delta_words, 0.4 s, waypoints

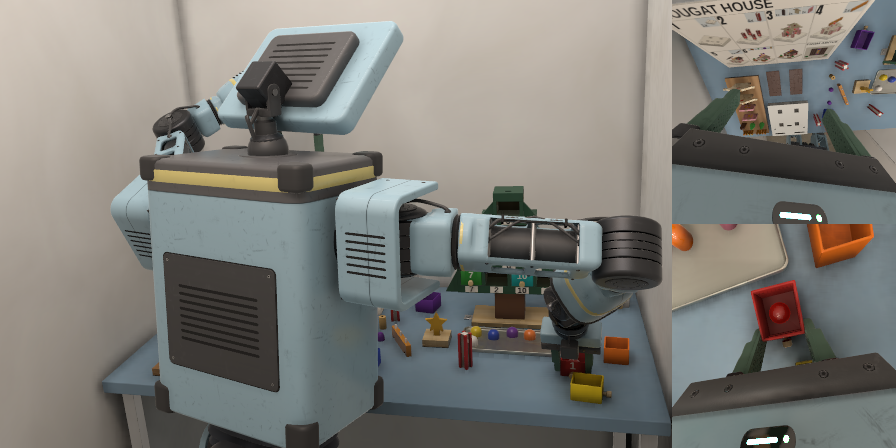R 426 740 1342, 16 91 39, 92 0 -39, 49. L -120 350 1783, 0 100 0, 83 0 -55, 110. Base. Camera 765, -2 28 96, 100 8 0

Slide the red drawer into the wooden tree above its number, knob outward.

R right 1 up 21 away 3 tipaway 0 close 5 L right 0 B500500500
